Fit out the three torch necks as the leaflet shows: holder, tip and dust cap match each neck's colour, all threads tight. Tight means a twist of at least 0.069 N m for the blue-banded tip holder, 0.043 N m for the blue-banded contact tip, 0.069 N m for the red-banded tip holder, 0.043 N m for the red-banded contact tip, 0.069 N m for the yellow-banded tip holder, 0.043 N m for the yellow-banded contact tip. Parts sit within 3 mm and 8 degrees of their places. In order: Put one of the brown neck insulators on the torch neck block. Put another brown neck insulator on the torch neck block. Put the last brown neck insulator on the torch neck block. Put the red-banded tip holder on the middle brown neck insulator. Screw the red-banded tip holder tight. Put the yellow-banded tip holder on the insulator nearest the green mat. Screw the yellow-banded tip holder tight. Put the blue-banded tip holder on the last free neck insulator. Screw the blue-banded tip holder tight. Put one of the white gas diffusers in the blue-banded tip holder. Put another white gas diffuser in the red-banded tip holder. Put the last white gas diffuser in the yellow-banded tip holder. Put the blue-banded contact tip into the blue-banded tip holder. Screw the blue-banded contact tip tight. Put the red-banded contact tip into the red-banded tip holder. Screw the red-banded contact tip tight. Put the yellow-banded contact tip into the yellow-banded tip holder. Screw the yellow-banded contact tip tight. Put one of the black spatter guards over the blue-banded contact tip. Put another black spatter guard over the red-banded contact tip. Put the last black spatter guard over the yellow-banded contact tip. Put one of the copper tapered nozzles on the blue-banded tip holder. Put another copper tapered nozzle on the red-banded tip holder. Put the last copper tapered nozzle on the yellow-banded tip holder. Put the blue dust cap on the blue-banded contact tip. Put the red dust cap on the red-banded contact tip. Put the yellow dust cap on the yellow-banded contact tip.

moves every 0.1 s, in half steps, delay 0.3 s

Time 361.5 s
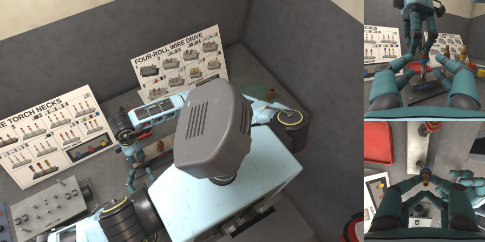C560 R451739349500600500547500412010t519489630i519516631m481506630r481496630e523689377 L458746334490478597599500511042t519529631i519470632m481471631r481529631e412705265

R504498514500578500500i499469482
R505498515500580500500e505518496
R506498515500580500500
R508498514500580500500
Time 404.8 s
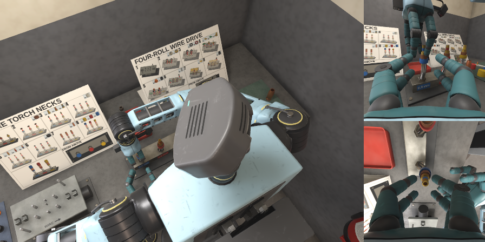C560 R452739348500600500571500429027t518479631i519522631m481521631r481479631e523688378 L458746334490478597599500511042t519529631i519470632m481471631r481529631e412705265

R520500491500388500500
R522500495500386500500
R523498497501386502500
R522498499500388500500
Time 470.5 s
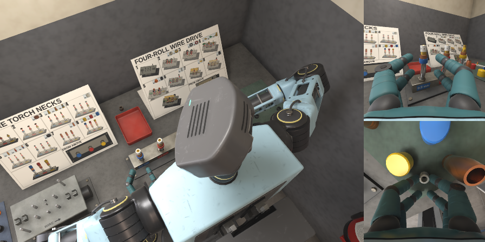C560 R537771374499600501599501489017t518483631i519516631m481511631r481489631e605683389 L458746334490478597599500511042t519529631i519470632m481471631r481529631e412705265

Rt500502499i500498499m500498499r500502499
Rt500506498i500492497m500494496r500507496
Rt500509496i500487495m500488493r500512493
Rt500509496i500486494m500487493r500513493
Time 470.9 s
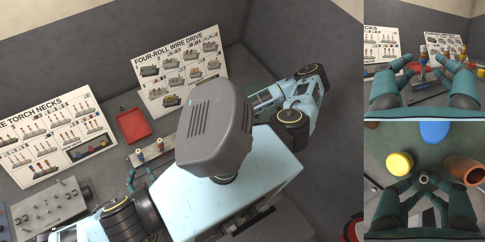C560 R537771374499600501599501489017t518483631i519516631m481507631r481493631e605683389 L458746334490478597599500511042t519529631i519470632m481471631r481529631e412705265

Rt500508497i500486495
hold
hold
R502496499
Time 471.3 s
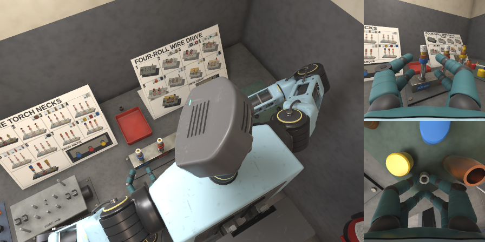C560 R537771374499600501599501489013t518485630i519515630m481506630r481495630e605683389 L458746334490478597599500511042t519529631i519470632m481471631r481529631e412705265

R500490500
R500476500
R501462497
R501440497
R499422498
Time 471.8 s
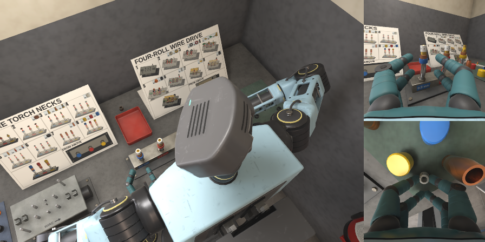C560 R537769374499600501599501490013t518485630i519514630m481506630r481495630e605683389 L458746334490478597599500511042t519529631i519470632m481471631r481529631e412705265

R497400499500490500500
R493386499500476500500
R472386495499466498500
R443396490499460498500e445472539
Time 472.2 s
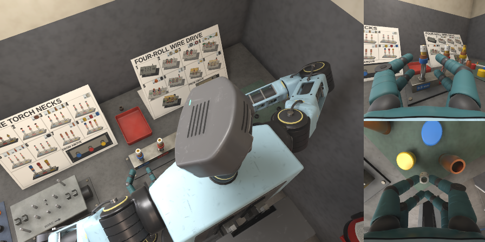C560 R537756374499600501600501492013t518485630i519514630m481506630r481495630e608679388 L458746334490478597599500511042t519529631i519470632m481471631r481529631e412705265

R415414485499458498500e405480557
R397432484500456500500
R389444481500456500500
R386448480500458500500
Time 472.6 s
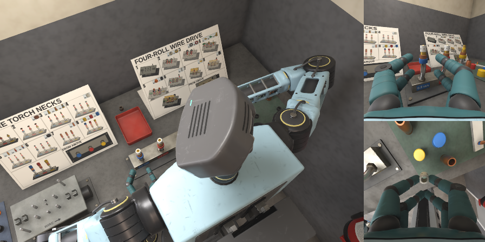C560 R530742373499600501600501510013t518485630i519514630m481506630r481495630e603674392 L458746334490478597599500511042t519529631i519470632m481471631r481529631e412705265

R391450480500458500500
R398452482500460500500
R409464483501468502500
R424478486
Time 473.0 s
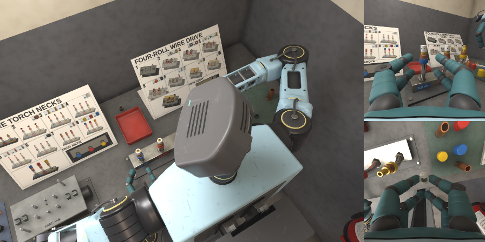C560 R512733371500600500594500533013t518485630i519514630m481506630r481495630e582672400 L458746334489478597599500511042t519529631i519470632m481471631r481529631e412705265

R448496490
R471508493
R490510498
hold
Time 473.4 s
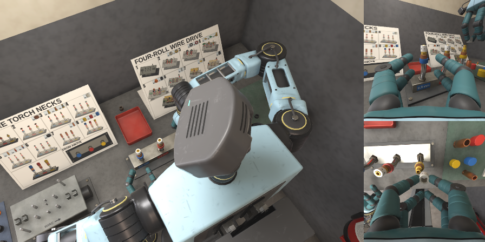C560 R498729369500600501589500546013t518485630i519514630m481506630r481495630e567671401 L458746334489478597599500511042t519529631i519470632m481471631r481529631e412705265

hold
hold
hold
hold
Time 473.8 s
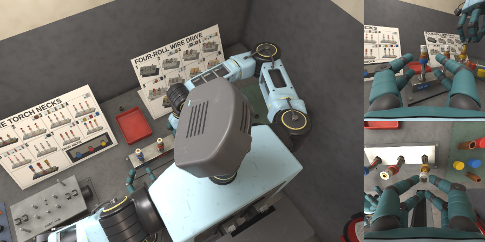C560 R497730368500600501589500546013t518485630i519514630m481506630r481495630e566672401 L458746334490478597599500511042t519529631i519470632m481471631r481529631e412705265

hold
R504500498
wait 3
R504502498
R504502500
R504504500
R504504500t500507498i500486494
hold
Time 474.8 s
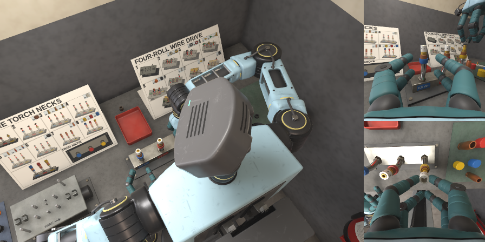C560 R497730368499600501589500546013t518485630i519514630m481506630r481495630e566672401 L458746334490478597599500511042t519529631i519470632m481471631r481529631e412705265

hold
hold
hold
hold
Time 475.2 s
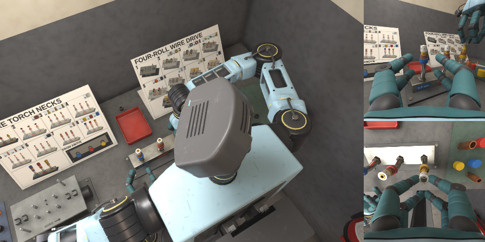C560 R497731369499600501589500546013t518485630i519514630m481506630r481495630e567672401 L458746334490478597599500511042t519529631i519470632m481471631r481529631e412705265

hold
R502500499
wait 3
R501502497
hold
R502504499
R502504499
R502504499
